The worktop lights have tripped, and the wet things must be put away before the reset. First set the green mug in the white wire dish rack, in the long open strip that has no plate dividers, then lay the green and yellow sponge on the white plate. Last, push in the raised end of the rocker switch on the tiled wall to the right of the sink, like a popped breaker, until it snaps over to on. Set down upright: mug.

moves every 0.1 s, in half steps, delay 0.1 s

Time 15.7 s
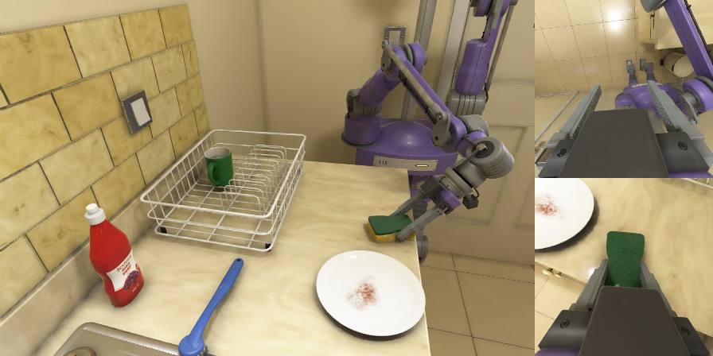C531 R562631398429571498498500600050e593557497 L643534461500600500404500529080e671524537

hold
hold
hold
hold
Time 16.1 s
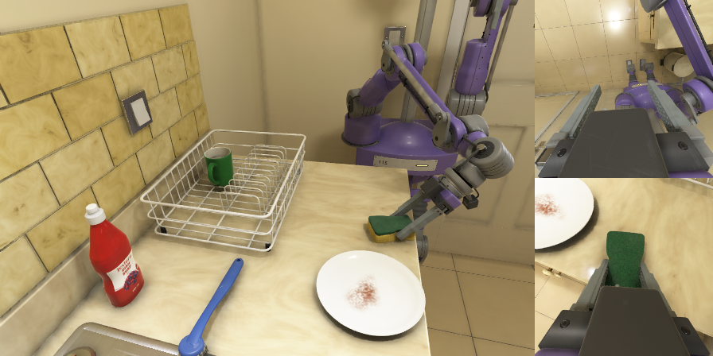C531 R562631398429571498498500600049e593557497 L643534461500600500404500529080e671524537

hold
R500490500
R500476500
R498460497
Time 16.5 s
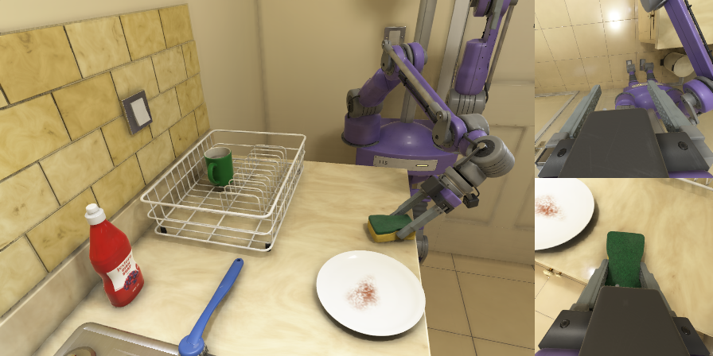C531 R562628398429571498498500600049e593557498 L643534461500600500404500529080e671524537

R495448494500498500500
R492444486500496500500
R488446481500494500500
R488460481
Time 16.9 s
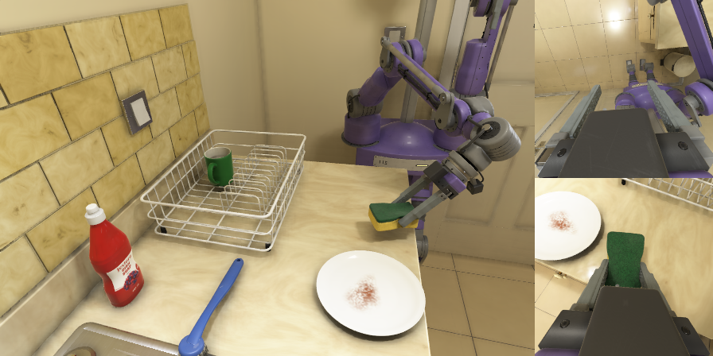C531 R561617395430571497495500600049e592555499 L643534461500600500404500529080e671524537

R490474487
R495486494500498500500
hold
hold
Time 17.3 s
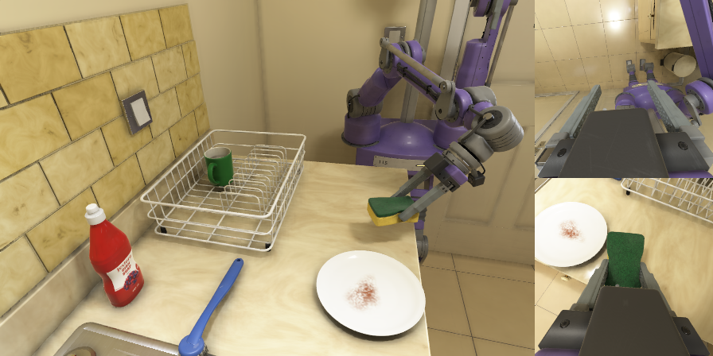C531 R559613393430571496494500600049e592556499 L643534461500600500404500529080e671524537

hold
R495500491498496501500
R490502480498490501500
R479502466500484500500
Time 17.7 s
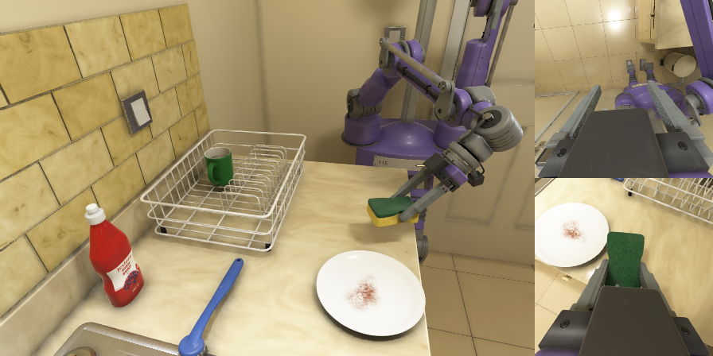C531 R558613391430571493490501600049e591556499 L643534461500600500404500529080e671524537

R472502454500478500500
R464504440500472500500
R459506431500466500500
R458504426500464500500
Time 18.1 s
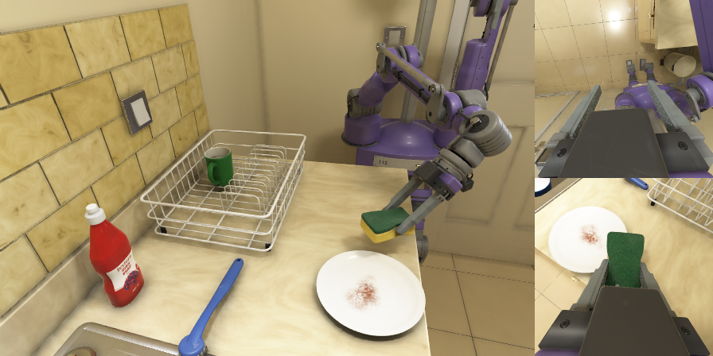C531 R551614379433571479471500596049e588560496 L643534461500600500404500529080e671524537

R458504426500464500500
R458504426500464500500
R459508428498466501500
R463526435497470500500
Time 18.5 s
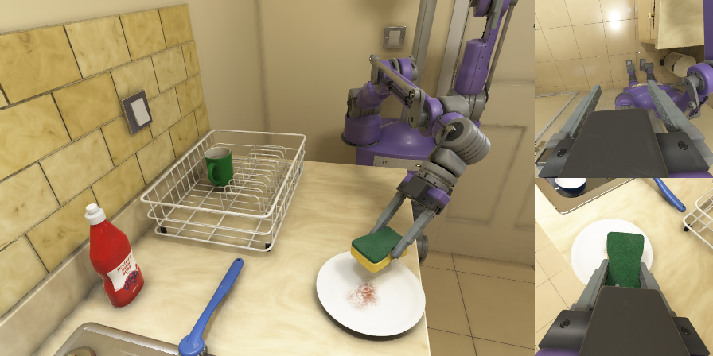C531 R542615363440571463447499585049e583568490 L643534461500600500404500529080e671524537

R470544448497474500500
R484552469500484500500
R495550491500494500500
R502540499
